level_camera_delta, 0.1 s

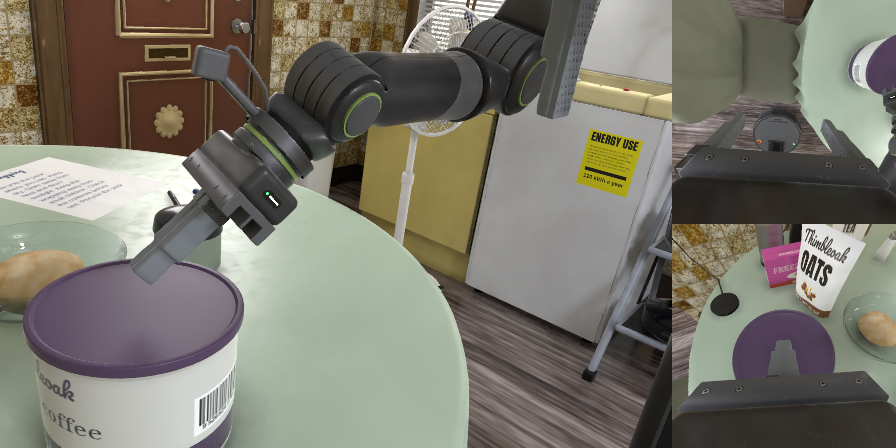R -129 227 423, -66 67 -35, -47 0 88, 0. L 164 43 265, 0 100 0, -72 0 69, 110. Camera 386, 4 39 92, 100 -10 0

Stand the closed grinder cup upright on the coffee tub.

R507489542500506499540 L502499502
